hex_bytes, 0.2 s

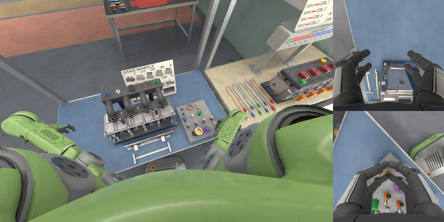R 407 881 295, -1 100 6, -46 5 -88, 0, tips 18 -7 146, 18 6 146, -18 7 147, -18 -9 147. L -555 680 162, 0 100 0, -32 0 95, 84, tips 18 50 146, 18 -50 147, -18 -50 147, -18 50 147. Base. Camera 917, 0 89 45, 100 0 0

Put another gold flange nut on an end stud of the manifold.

6FE8676A780F7FA80FFFF8008008008008008008008008008008008007FB7FF7FD80080080054C800800800800800800800800800800800800800800800
